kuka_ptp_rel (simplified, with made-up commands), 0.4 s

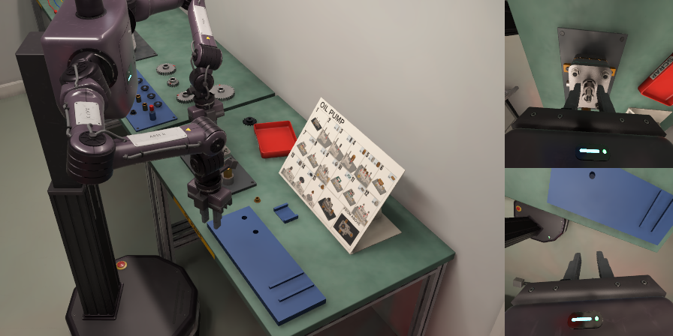R joints 103 78 -117 119 -76 -4 75, 373 -345 171, 0 0 -100, 82 -58 0, 29. L joints 80 50 -111 125 -59 -23 98, 336 131 96, 8 -15 -99, 87 50 0, 30. Torso joints 892. Base. Camera 490 -1447 1256, 0 77 -63, 100 0 0

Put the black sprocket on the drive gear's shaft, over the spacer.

R: PTP_REL {A1 -0.17, A2 -0.13, A3 -0.11, A4 -0.10, A5 0.24, A6 -0.12, A7 0.00}
L: PTP_REL {A1 5.78, A2 3.87, A3 2.10, A4 3.19, A5 -5.18, A6 6.07, A7 1.49}
SET_torso({t1 1.4})
